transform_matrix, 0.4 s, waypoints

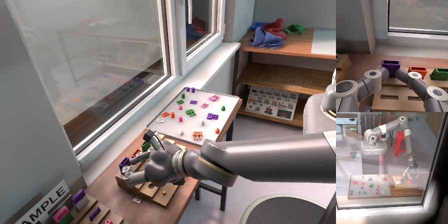R 589 361 82, 89 -5 -45, -5 -100 0, 11, tips 0 -17 176, 30 111 167, 0 16 178, -30 111 167. Camera 271 692 552, 40 -72 -56, -90 -44 -8
matrix: 0.453 -0.053 0.890 0.589 -0.020 -0.999 -0.049 0.361 0.891 0.005 -0.454 0.082; gripper: 0.011; thumb: 0.000 -0.017 0.176; index: 0.030 0.111 0.167; middle: 0.000 0.016 0.178; ring: -0.030 0.111 0.167

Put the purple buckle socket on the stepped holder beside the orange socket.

matrix: 0.454 -0.053 0.889 0.589 -0.020 -0.999 -0.049 0.361 0.891 0.005 -0.455 0.079; gripper: 0.000; thumb: 0.000 -0.015 0.175; index: 0.030 0.110 0.168; middle: 0.000 0.012 0.177; ring: -0.030 0.111 0.168
